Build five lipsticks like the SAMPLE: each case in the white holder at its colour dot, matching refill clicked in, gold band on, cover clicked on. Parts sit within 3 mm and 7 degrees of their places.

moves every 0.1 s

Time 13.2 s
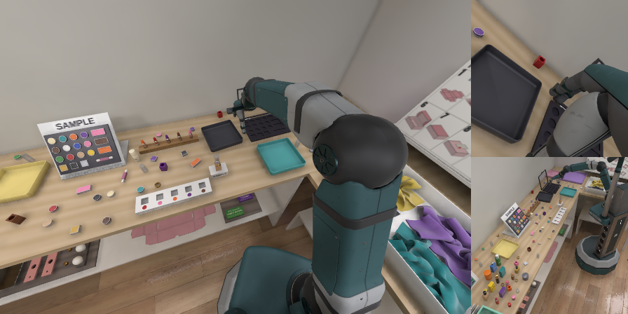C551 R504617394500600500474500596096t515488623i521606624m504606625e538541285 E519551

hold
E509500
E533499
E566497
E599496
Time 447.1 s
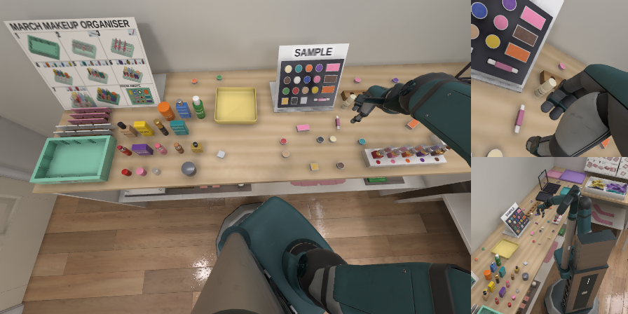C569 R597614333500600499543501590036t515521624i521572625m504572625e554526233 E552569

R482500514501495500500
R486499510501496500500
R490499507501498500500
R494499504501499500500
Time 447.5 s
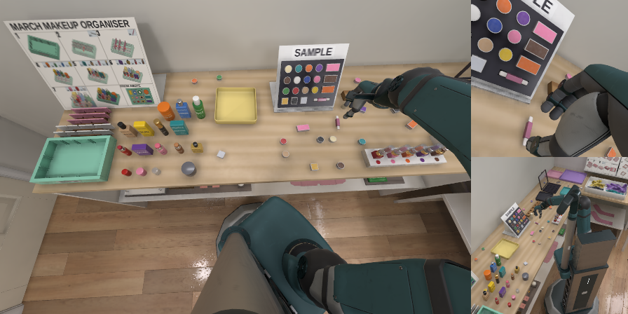C569 R593614337500600500538500592036t515521624i521572625m504572625e554526234 E552569

hold
hold
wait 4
R499500500
hold
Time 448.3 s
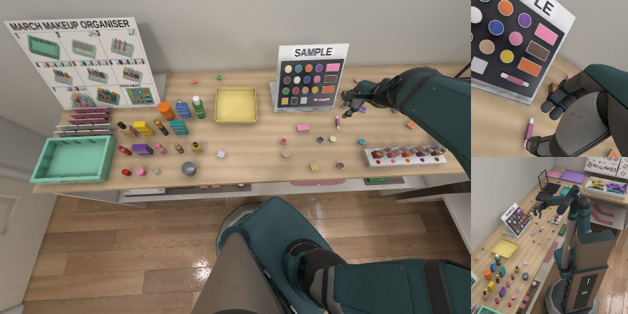C569 R592614338500600501538500592036t515521624i521572625m504572625e554526234 E552569

hold
hold
B500500497
B500500488
B500500474
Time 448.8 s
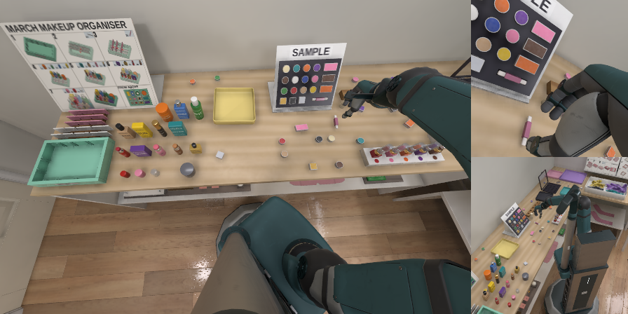C569 R592614337500600501538499592036t515521624i521572625m504572625e554526234 E552569

R501500499 B500500460
B500500448
R501500499 B500500439
R501500500 B500500431
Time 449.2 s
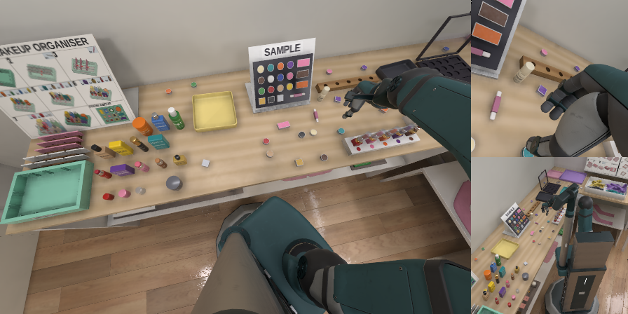C569 R592614337500600500538500592036t515521624i521572625m504572625e553526234 E552569

B500500425
B500500422
B500500421
B500500424
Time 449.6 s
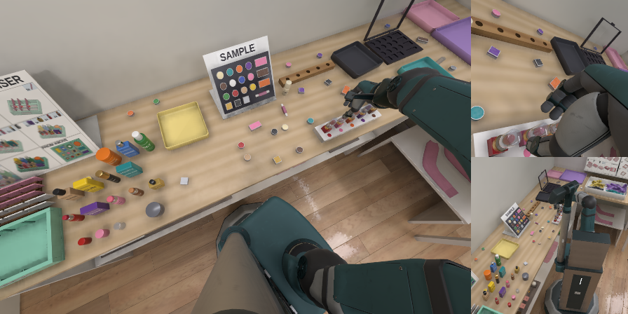C569 R592614337500600500538500592036t515521624i521572625m504572625e553526235 E552569

B500500428
B500500436
B500500445
B500500456
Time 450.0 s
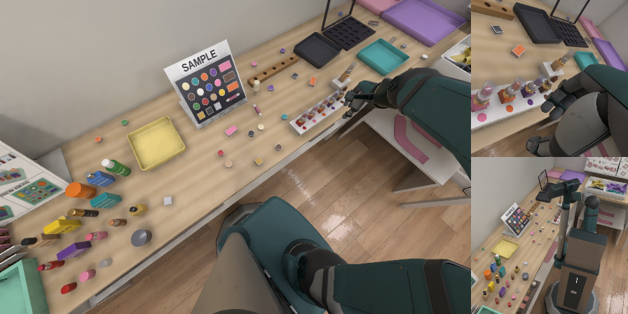C569 R592614337500600500538500592036t515521624i521572625m504572625e554526234 E552569

B500500468
B500500482
R499499500 B502500494
B508500500
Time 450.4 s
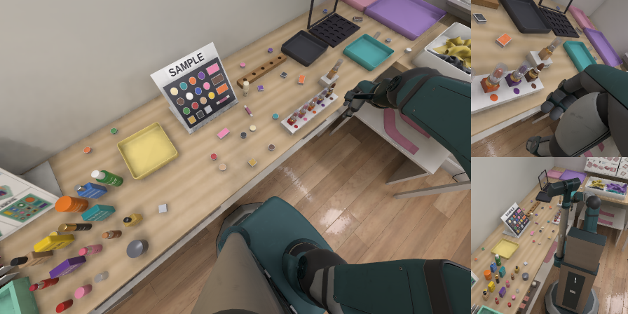C569 R592614337500600501538499592036t515521624i521572625m504572625e554526234 E552569

B516500502
B526500501
B534500500
B542500500
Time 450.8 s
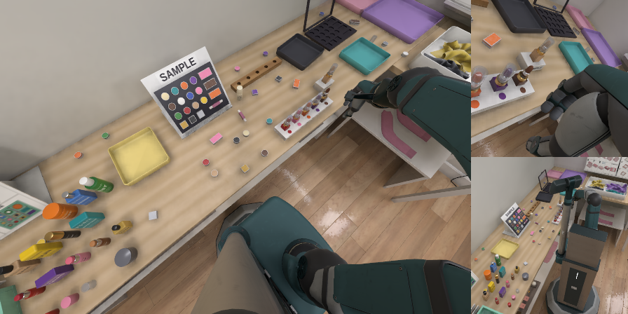C569 R592614337500600501538499592036t515521624i521572625m504572625e552526233 E552569

B550500500
B557500501
R501501501 B562500501
B567500501
